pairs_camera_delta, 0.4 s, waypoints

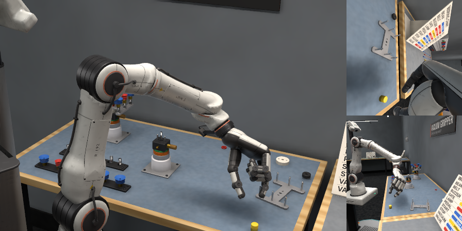R 237 230 1470, 3 97 -25, 98 2 21, 25, tips 22 34 176, 22 99 178, 9 62 106, -14 57 94, -30 56 84. Camera 917, 1 -91 -41

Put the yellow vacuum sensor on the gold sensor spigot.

position x=+11 y=+74 z=-1 rotation rx=-11.0 ry=+6.4 rz=-4.4 thumb thumb_x=+0 thumb_y=+1 thumb_z=+0 index index_x=+0 index_y=-1 index_z=+0 middle middle_x=+0 middle_y=+0 middle_z=+0 ring ring_x=+0 ring_y=+1 ring_z=-1 little little_x=+0 little_y=+0 little_z=-1
